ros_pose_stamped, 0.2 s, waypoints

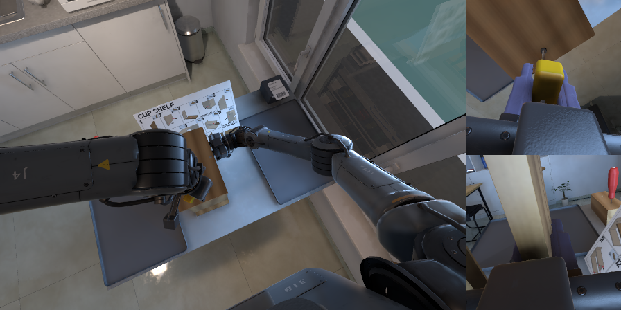R 506 11 220, 3 100 1, 100 -3 0, 20. L 331 33 420, 0 0 -100, -75 -66 0, 26. Base. Camera 209 -21 963, 30 -13 -94, -40 -92 0
right_pose: {position: {x: 0.5061, y: 0.0108, z: 0.2198}, orientation: {x: -0.506, y: -0.489, z: -0.511, w: 0.494}}
right_gripper: {position: 0.0202}
left_pose: {position: {x: 0.3305, y: 0.0333, z: 0.4196}, orientation: {x: 0.911, y: -0.411, z: -0.001, w: 0.001}}
left_gripper: {position: 0.0255}
base: {forward: 0.0000, left: 0.0000, turn_left: 0.000}

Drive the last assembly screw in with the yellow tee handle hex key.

right_pose: {position: {x: 0.5056, y: 0.0110, z: 0.2201}, orientation: {x: -0.506, y: -0.491, z: -0.508, w: 0.495}}
right_gripper: {position: 0.0001}
left_pose: {position: {x: 0.3296, y: 0.0337, z: 0.4156}, orientation: {x: 0.909, y: -0.417, z: -0.001, w: -0.002}}
left_gripper: {position: 0.0000}
